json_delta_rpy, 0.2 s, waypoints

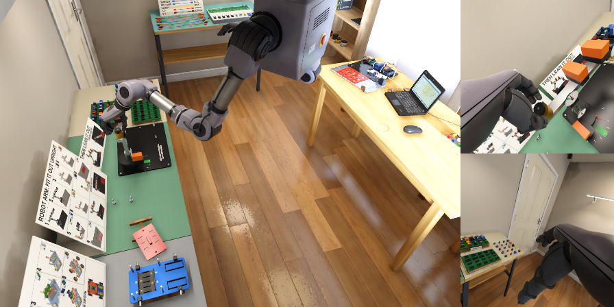R 473 -277 1247, 43 27 -86, 90 -22 38, 96, tips 15 -12 123, 26 105 124, 5 106 125, -16 106 122, -40 102 103. L 550 426 1107, -1 0 -100, -85 -52 1, 35, tips 15 -22 124, 23 -72 125, 5 -73 125, -13 -72 122, -33 -72 110. Base. Camera -427 1020 1947, 41 -60 -69, -83 -56 0

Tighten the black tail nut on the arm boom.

{"right": {"position": {"x": -0.2, "y": 0.2, "z": -0.3}, "rotation": {"roll": 0.1, "pitch": 0.0, "yaw": 0.0}}, "left": {"position": {"x": 0.3, "y": 1.5, "z": 0.0}, "rotation": {"roll": 0.6, "pitch": -0.3, "yaw": 24.5}, "grip": 0.35, "thumb": {"thumb_x": 0.5, "thumb_y": -0.9, "thumb_z": -0.1}, "index": {"index_x": -0.2, "index_y": 0.3, "index_z": -0.1}, "middle": {"middle_x": 0.0, "middle_y": 0.4, "middle_z": -0.2}, "ring": {"ring_x": 0.1, "ring_y": -0.1, "ring_z": 0.0}, "little": {"little_x": -0.5, "little_y": -0.1, "little_z": 0.0}}, "base": {"forward": -0.1, "left": 0.2, "turn_left": 0.0}}
